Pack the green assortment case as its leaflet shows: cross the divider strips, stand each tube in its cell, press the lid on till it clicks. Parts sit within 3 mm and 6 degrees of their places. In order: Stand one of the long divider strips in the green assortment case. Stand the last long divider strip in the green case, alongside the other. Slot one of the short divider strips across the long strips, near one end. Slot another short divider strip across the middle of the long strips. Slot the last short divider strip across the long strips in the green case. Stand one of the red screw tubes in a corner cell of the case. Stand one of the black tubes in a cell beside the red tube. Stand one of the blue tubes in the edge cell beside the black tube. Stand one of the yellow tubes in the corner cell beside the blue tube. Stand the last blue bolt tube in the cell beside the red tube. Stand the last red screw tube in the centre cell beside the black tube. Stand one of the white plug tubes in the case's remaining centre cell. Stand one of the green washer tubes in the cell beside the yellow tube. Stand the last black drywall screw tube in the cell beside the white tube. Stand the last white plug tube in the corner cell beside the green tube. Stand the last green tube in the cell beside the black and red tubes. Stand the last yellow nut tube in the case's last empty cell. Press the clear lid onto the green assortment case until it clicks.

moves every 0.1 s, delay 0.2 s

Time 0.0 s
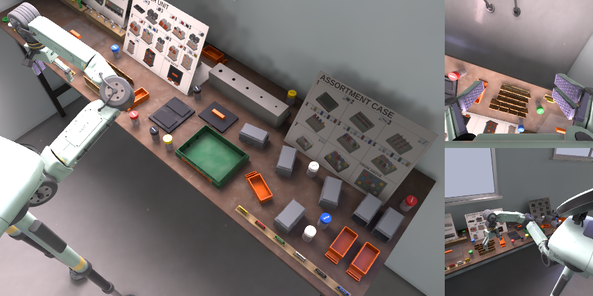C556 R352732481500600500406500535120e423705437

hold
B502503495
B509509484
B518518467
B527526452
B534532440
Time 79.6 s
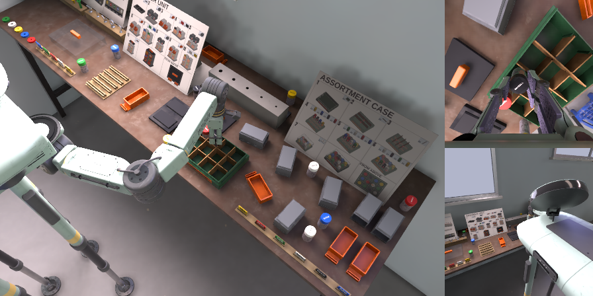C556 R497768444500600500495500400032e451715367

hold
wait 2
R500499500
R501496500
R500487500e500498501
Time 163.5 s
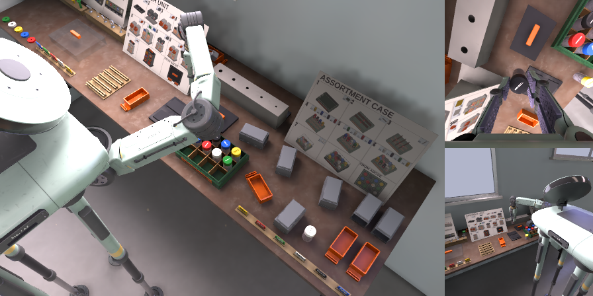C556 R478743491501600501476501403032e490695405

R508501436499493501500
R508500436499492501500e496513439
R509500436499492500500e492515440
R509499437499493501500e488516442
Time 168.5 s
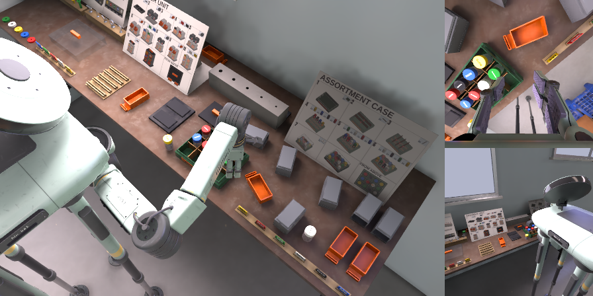C556 R515749399500600500508500400055e466707326

R553500460
R553499460
R552501462
R551502463
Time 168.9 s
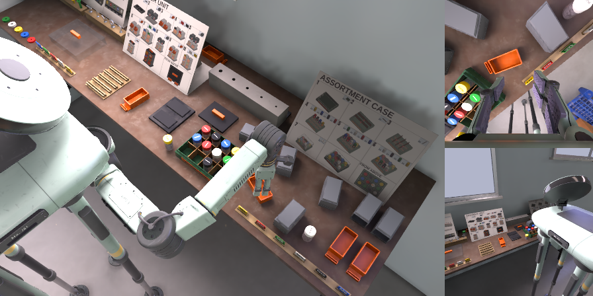C556 R536749383499600500508501400055e469709327

R552502461
R550501460
R544507464
R537514470
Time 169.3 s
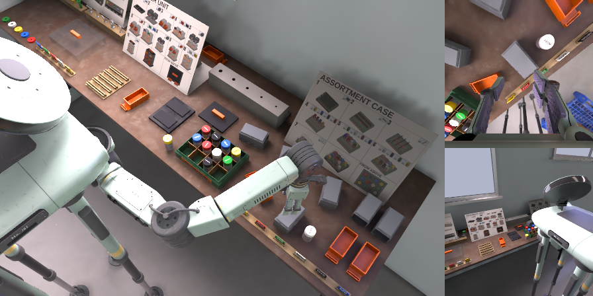C556 R557749368499600501508501400055e477710335

R526519480
R516517488
R508511495
hold
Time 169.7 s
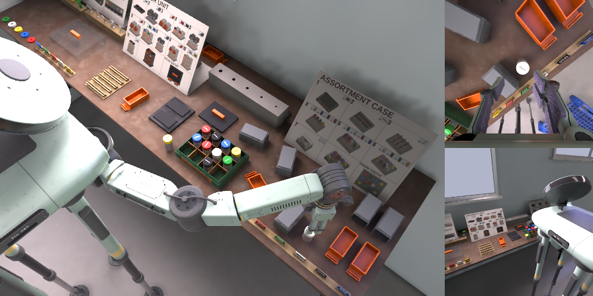C556 R572753356499600501508501400055e485712346

hold
hold
R501508500
R501517500
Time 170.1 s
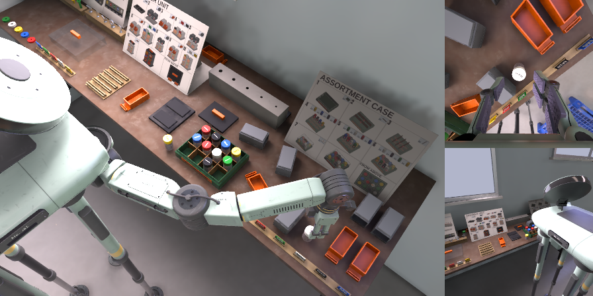C556 R574756354500600500508500400055e486714347

R500525500
R499526500500500500470
R499522500
R499516500
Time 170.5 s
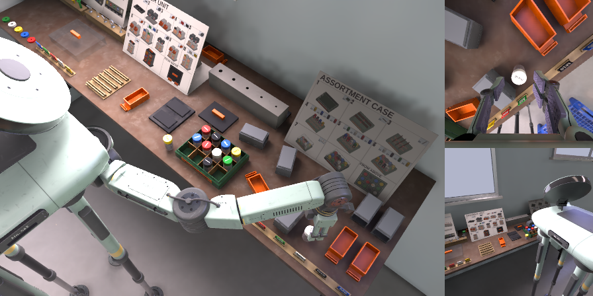C556 R574762355500600500508500400055e486717346

R500509500
hold
R500500500
hold
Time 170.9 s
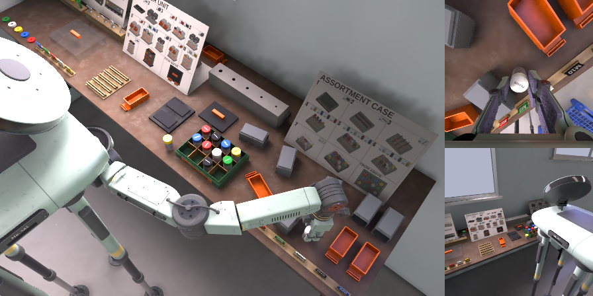C556 R574769354500600500508500400033e485720344

hold
R500499500500500500504
R501490500
R501479499
R501464500
